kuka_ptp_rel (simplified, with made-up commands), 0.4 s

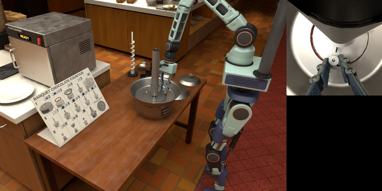R joints 8 47 8 122 39 10 -113, 437 56 138, 7 21 -97, 95 -31 0, 24. Torso joints 451. Base. Camera 151 1313 923, 27 -80 -54, -95 -33 1

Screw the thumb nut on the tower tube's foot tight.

PTP_REL {A1 3.94, A2 -0.22, A3 7.56, A4 4.93, A5 16.06, A6 -13.30, A7 13.15}
GRIP(18.3)
